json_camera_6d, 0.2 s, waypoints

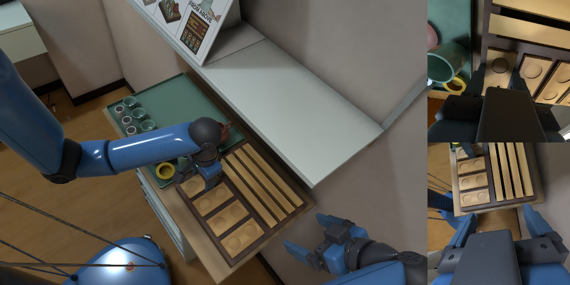R 208 203 618, -41 -1 91, 81 -47 36, 94. L -29 106 807, -5 56 83, 59 68 -43, 51. Base. Camera 778, 5 -56 -83
{"right": {"position": [0.208, 0.203, 0.618], "rotation": [-0.425, -0.883, -0.200, 0.805, -0.469, 0.362], "gripper": 0.094}, "left": {"position": [-0.029, 0.106, 0.807], "rotation": [0.807, -0.467, 0.361, 0.589, 0.684, -0.431], "gripper": 0.051}, "base": [0.000, 0.000, 0.000]}

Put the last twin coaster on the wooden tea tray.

{"right": {"position": [0.208, 0.203, 0.618], "rotation": [-0.425, -0.883, -0.200, 0.805, -0.469, 0.363], "gripper": 0.094}, "left": {"position": [-0.029, 0.107, 0.809], "rotation": [0.807, -0.467, 0.362, 0.589, 0.682, -0.434], "gripper": 0.066}, "base": [0.000, 0.000, 0.000]}
